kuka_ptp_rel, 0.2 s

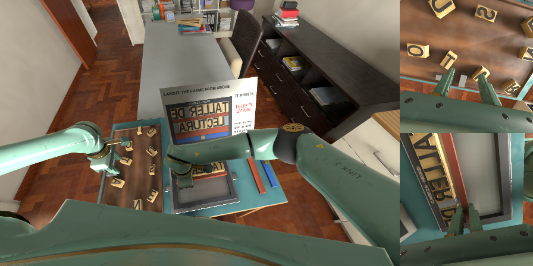R joints 66 -6 -110 86 -145 91 -33, 289 84 57, 1 -4 -100, -96 -29 0, 11. L joints 12 73 -42 119 82 -85 -5, 298 372 90, 0 0 -100, -95 -30 0, 49. Torso joints 409. Base. Camera 114 10 655, 56 8 -83, 13 -99 0

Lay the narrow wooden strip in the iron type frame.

R: PTP_REL {A1 -0.49, A2 0.17, A3 -0.32, A4 -0.27, A5 -0.27, A6 -0.50, A7 0.10}
R: GRIP(0.0)
